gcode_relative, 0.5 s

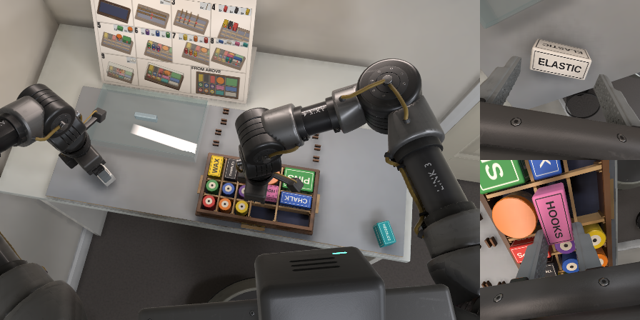R 414 3 87, 0 0 -100, -97 25 0, 30. L 513 403 81, 0 0 -100, -78 -63 0, 89. Base. Camera 103 57 1113, 35 -2 -93, -8 -100 -1

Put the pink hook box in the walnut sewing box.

T1 G91 G1 X0.3 Y-0.8 Z-14.5 A0.0 B0.0 C0.0 S22.9
